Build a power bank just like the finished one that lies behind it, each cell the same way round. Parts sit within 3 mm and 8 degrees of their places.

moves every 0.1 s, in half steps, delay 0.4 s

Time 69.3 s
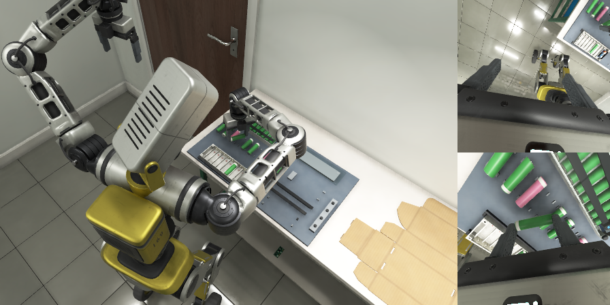C554 R510756453500600500598500522064e548686393 L416662459500600500590500457110e363641424

R484502478500572500500
R483502480500572500500
R483500480500572500500
R481498478500572500500
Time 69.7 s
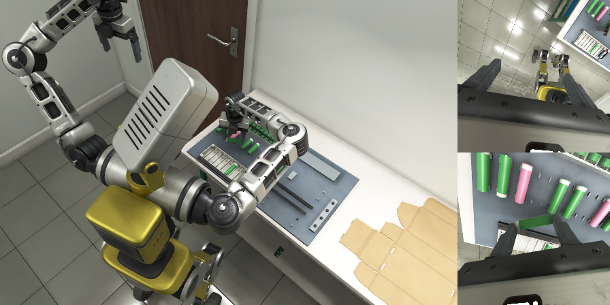C554 R506756449500600499595500469064e548684393 L417662459500600500590500457110e363641424

R484498478500572500500
R484500478500572500500
R484502478500572500500
R483502480499572502500
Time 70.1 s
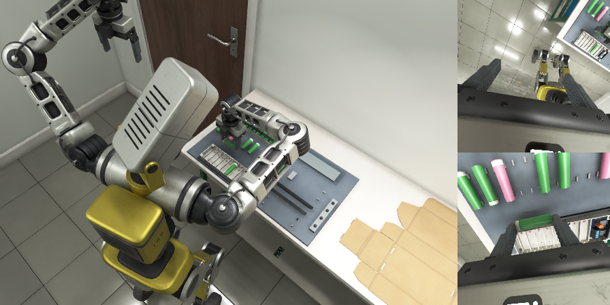C554 R502756444499600500566500425064e548682392 L416662459500600500590500457110e363641424

R483500480499572502500e494484501
R483500480500572500500
R483500480500568500500
R486502485498552499500
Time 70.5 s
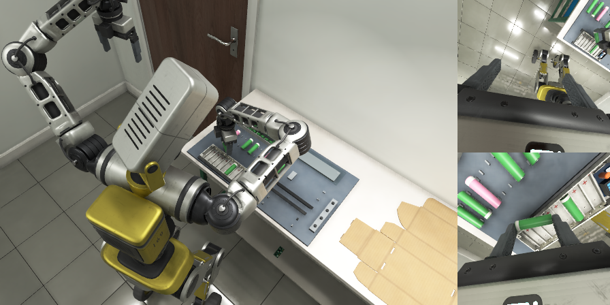C554 R499756440499600500518500402064e548680392 L416662459500600500590500457110e363641424

R492502491498536499500e488478503
R487504488499526502500e461432506
R488504489499526502500e416378505
R498500493500528500500e403382503
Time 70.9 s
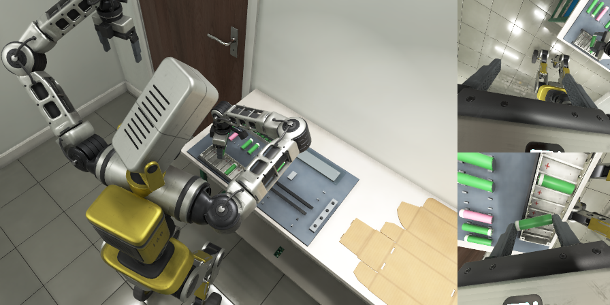C554 R495756435499600501467500406064e547677392 L416662459500600500590500457110e363641424

R501506498501528498500e412420501
R496518495500528500500e417452508
R495518496500520500500e438474506
R498508499500510500500
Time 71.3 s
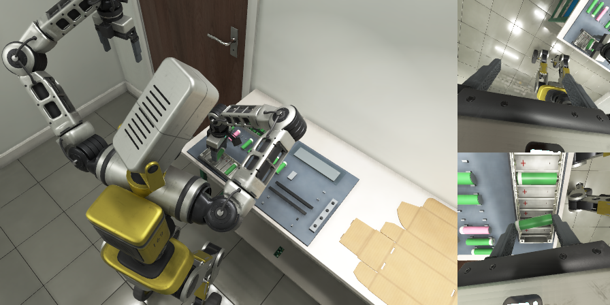C554 R493757433499600500448500415064e532657393 L416662459500600500590500457110e363641424

R501502498500502500500
hold
R498498499500500500507
R498500499500500500500
